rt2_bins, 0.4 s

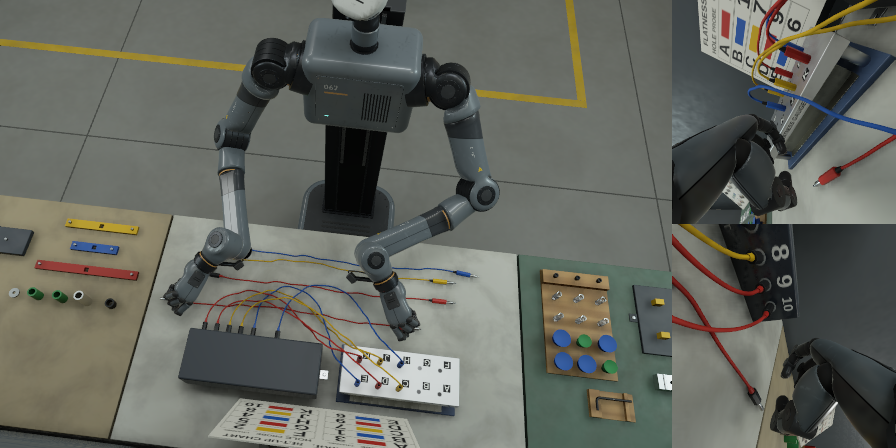R 596 -433 54, 10 -71 -69, 98 -5 20, 13, tips 17 26 108, 26 67 109, 6 43 75, -13 40 66. L 593 205 82, 3 57 -82, -96 -21 -18, 13, tips 17 -26 107, 26 -67 109, 6 -44 75, -13 -40 67. Base. Camera 965 23 1394, -44 -3 -90, -12 99 3

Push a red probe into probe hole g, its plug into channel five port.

0 126 120 118 128 128 114 221 128 128 128 128 128 128 128 128 128 128 128 128 123 127 99 159 131 124 222 128 128 128 128 128 128 128 128 128 128 128 128 128 128 128
